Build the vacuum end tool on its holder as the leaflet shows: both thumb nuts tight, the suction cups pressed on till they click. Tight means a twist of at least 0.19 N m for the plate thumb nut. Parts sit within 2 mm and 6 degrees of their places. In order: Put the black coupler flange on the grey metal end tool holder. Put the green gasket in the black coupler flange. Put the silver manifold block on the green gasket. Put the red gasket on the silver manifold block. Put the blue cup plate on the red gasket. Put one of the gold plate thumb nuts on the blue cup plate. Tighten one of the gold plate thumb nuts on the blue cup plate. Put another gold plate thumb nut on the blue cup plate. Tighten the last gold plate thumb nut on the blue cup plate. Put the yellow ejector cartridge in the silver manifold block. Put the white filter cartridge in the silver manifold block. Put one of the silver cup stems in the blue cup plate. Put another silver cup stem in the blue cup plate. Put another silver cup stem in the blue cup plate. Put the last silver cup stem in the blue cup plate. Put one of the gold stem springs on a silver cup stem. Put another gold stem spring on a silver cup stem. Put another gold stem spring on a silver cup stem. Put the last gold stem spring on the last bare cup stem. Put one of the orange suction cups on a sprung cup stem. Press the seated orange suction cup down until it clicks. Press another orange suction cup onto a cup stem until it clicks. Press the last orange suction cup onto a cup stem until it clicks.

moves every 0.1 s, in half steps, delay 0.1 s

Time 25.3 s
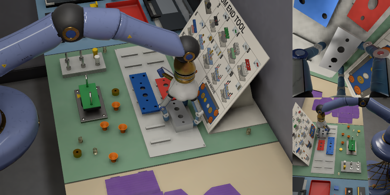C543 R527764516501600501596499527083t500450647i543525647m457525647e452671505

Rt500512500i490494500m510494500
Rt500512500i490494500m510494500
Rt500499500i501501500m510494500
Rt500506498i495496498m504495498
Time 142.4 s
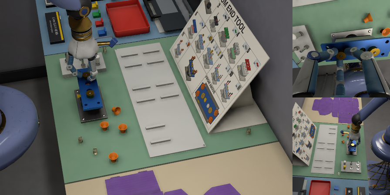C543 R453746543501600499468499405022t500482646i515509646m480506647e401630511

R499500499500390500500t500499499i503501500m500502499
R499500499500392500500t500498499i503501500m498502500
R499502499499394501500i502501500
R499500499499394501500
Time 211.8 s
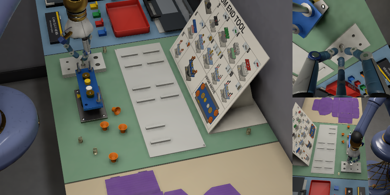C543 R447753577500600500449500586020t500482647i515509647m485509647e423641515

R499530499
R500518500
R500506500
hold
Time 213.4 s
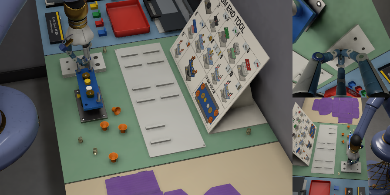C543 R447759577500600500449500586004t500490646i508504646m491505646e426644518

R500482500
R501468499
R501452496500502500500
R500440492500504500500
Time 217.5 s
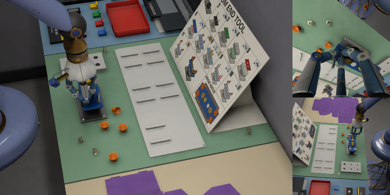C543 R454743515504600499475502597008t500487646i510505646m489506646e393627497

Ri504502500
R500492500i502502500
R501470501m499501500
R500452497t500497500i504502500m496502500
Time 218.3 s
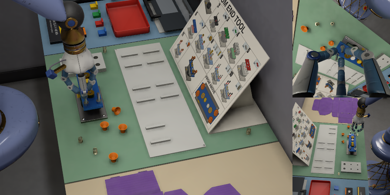C543 R454733512503600499474502596023t500480647i517509646m483510646e385626499

R489544450500500503500
R490556455
R493574458500500503500
R494582462e569514457
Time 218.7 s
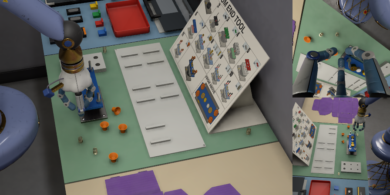C543 R451743501501600500474500596024t500480647i518510646m482510646e390626496

R496574475
R497554489500500500500
R499528499
hold
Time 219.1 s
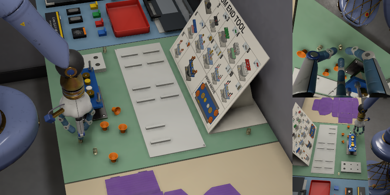C543 R450760495499600501474499596024t500480647i518510646m482510646e405630487

hold
R500508497
R500520494
R500524497
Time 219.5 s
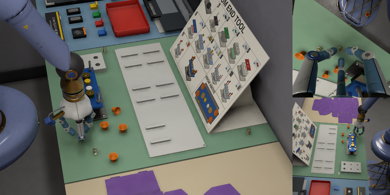C543 R450761495499600500474499597024t500480647i518510646m482510646e405631487

R499520499
R499512499
hold
hold
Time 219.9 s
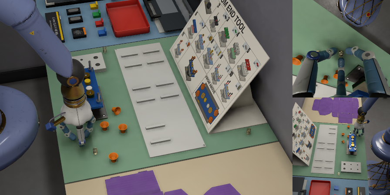C543 R450765494499600501474499596024t500480647i518510646m482510646e410632486

Rt500503500i498499500m502499500
Rt500505500i496498500m504498500
Rt500505500
Rt500505500i496498500m504498500
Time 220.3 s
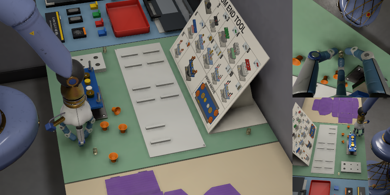C543 R450765494500600500474499596018t500484647i515508646m485509646e409632486

Rt500505500i496498500m504498500
Rt500505500i496498500m504498500
Rt500505500i496498500m504498500
Rt500501499i499500499m501499499
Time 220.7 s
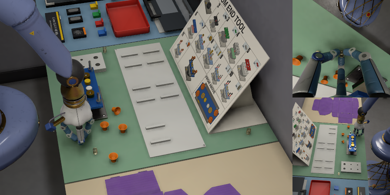C543 R450765494500600500474499596010t500488647i512507647m488507647e409632486

Rt500503497i496497497m504497497
hold
Rt500503498
Rt500503499i497498499
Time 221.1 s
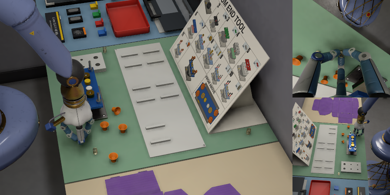C543 R450765494500600500474499596009t500489646i511506646m489506646e409632486

hold
Rm503499499
hold
R500494500
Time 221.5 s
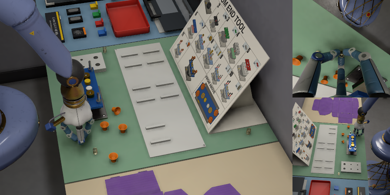C543 R450765494500600500474499596009t500489646i512506646m489507646e409632486

R500472503
R500446506
R504424520
R508412532
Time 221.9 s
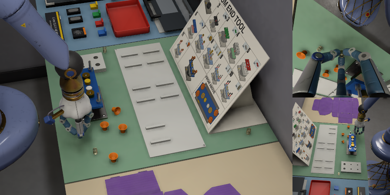C543 R450756495500600500474500597009t500489646i512506646m489507646e403630488

R510418539
R509428541
R510440542i496498498m503497498
R512448543
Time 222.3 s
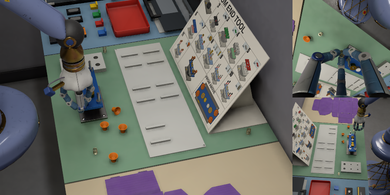C543 R452739504500600500474500597009t500489646i512506646m489507646e389626496

R510458545
R508470545
R506498529
R505522510
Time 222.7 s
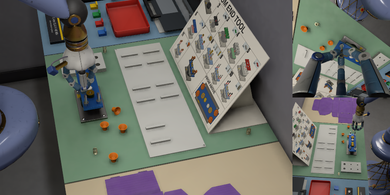C543 R454732514500600500474500597009t500489646i511507646m488506646e387626498

R501520501
R500506500
hold
hold
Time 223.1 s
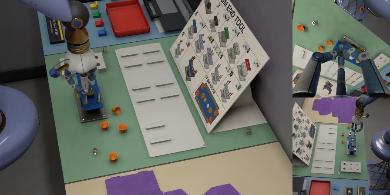C543 R454734514499600500474500596009t500489646i511507646m488506646e389626497

R503504500
R503508500
R501512501
R499512501
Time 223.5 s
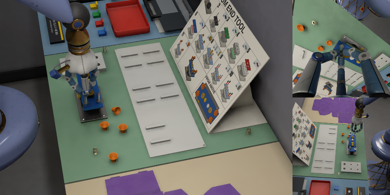C543 R455736514500600500474500596009t500489646i511507646m488506646e390626497

R499508501
Ri496498498m504499499
hold
hold
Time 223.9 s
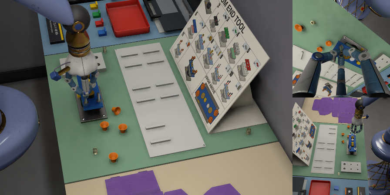C543 R455737514500600500474499596009t500489646i511507646m489507646e391627497

R500512497
R501524496
R501528499
R501526501t500502499i497498498m503498498
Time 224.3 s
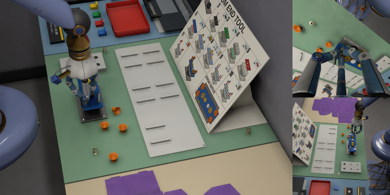C543 R455741514499600500474499596009t500489646i511507646m489507647e393627496

R500514500t500501500i499499500m501499500
Rt500499500i501500500m499500500
R500498500t500499500i501501500m499501500
Rt500498500i502501500m498501500
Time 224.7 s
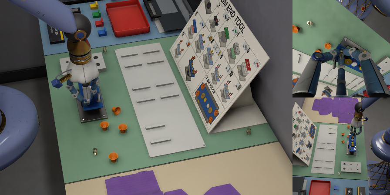C543 R455743514500600500474499596011t500488647i512507647m488507647e396628495

Rt500497500i502502500m498502500
Rt500496500i503502500m497502500
Rt500496500
Rt500497500m498501500
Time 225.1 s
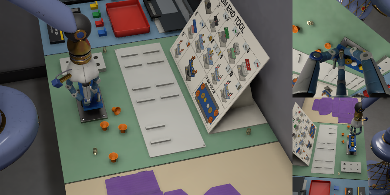C543 R455743514500600500474499596017t500484647i515509646m486509647e396628495

R500496500t500498500
R501482499m499500500
R503470494t500497500i502501500m498501500
R505476477
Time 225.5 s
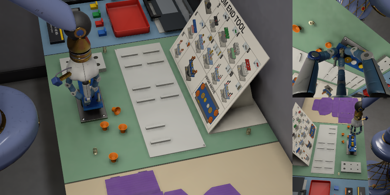C543 R455740513500600500474500596021t500481647i516509646m484510647e393627496

R508492459
R513514441m499500500
R517532428
R515542424
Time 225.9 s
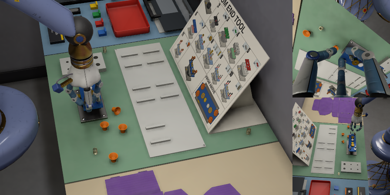C543 R458741503500600501474499596025t500479647i518510646m483510647e394627494

R514546429
R513554433
R513560441e548522454
R508554459
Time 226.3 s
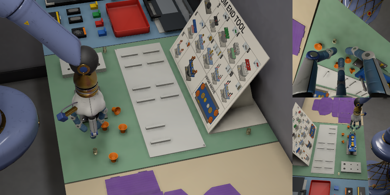C543 R461752488499600501474499596025t500479647i518510646m482510647e403630486

R503542479
R501524493
hold
hold
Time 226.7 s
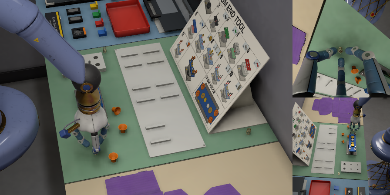C543 R462760483499600501474499596025t500479647i518510646m482510647e411634480

hold
R501510501
R503518500
R503522500500498500500
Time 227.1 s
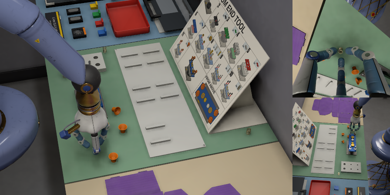C543 R462762483499600500474499597025t500479647i518510646m482510647e411634480

R501520499
R500512500
hold
hold
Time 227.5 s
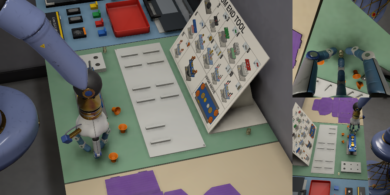C543 R462765483499600501473499596025t500479647i518510646m482510647e415636479

Rt500503500i498499500m503498500
Rt500505500i496498500m505497500
Rt500505500
Rt500505500i496498500m505497500
Rt500505500i496497500m505497500
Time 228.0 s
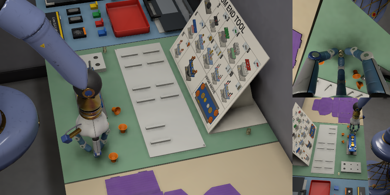C543 R462765483500600500473499596017t500484647i515509647m486508647e415636479

Rt500505500i496497500m505497500
Rt500505500i496497500m505497500
Rt500502499i498499499m503498498
Rt500503498i495498497m505497497
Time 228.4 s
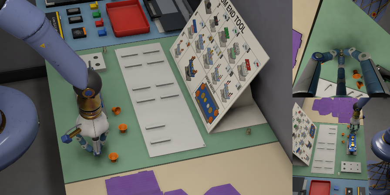C543 R462765483500600500473499596009t500488647i512507647m490506648e415636479

Rm505497496
hold
hold
R500472500
